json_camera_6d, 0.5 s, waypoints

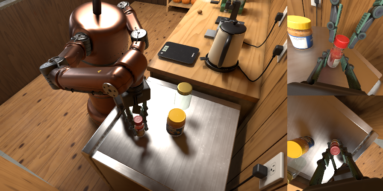R -23 90 690, 5 65 76, -92 32 -22, 38. L -18 144 752, 44 87 -22, -88 38 -27, 41. Camera 704, -5 -65 -76
{"right": {"position": [-0.023, 0.090, 0.690], "rotation": [0.379, 0.689, -0.617, -0.924, 0.315, -0.216], "gripper": 0.038}, "left": {"position": [-0.018, 0.144, 0.752], "rotation": [0.155, -0.317, -0.936, -0.885, 0.377, -0.274], "gripper": 0.041}}

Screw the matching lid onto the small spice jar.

{"right": {"position": [-0.022, 0.098, 0.699], "rotation": [0.380, 0.689, -0.617, -0.924, 0.315, -0.216], "gripper": 0.025}, "left": {"position": [-0.017, 0.144, 0.752], "rotation": [0.157, -0.316, -0.936, -0.885, 0.375, -0.275], "gripper": 0.029}}
